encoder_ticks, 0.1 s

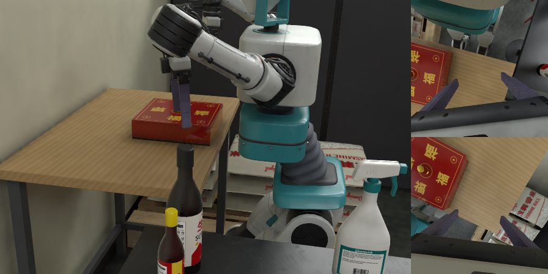R joints 111 85 -77 121 110 -115 23, 309 -386 177, 3 2 -100, 31 -95 -1, 125. L joints 129 45 -103 129 -54 84 102, 285 147 144, -8 -4 -100, -39 92 0, 128. Torso joints 267. Base. Camera 3 1379 562, 16 -92 -36, -98 -18 3
3309,3019,1169,3425,3299,735,2307,125,3518,2564,874,3515,1430,3009,3203,128,267,0,0,2048

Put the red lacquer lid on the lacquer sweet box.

3410,3021,1067,3420,3299,736,2299,125,3519,2564,875,3514,1432,3011,3203,128,265,0,0,2048
